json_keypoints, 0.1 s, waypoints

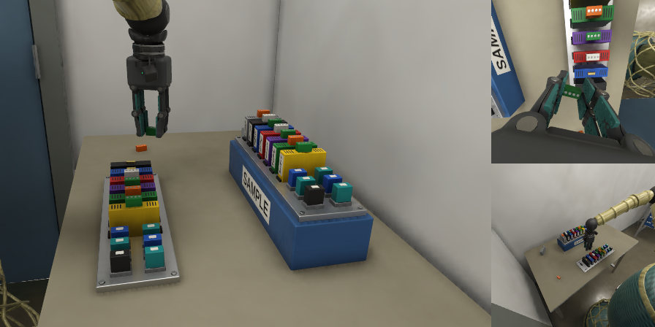R 569 -65 173, 1 0 -100, -95 32 0, 29. Base. Camera 542 -950 435, 24 90 -37, 97 -24 5
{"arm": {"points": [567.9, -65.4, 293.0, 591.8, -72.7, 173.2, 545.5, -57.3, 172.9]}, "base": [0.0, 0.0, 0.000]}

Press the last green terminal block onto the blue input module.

{"arm": {"points": [530.4, -70.5, 258.7, 539.9, -71.1, 138.6, 519.9, -69.8, 138.7]}, "base": [-0.1, 0.1, -0.001]}
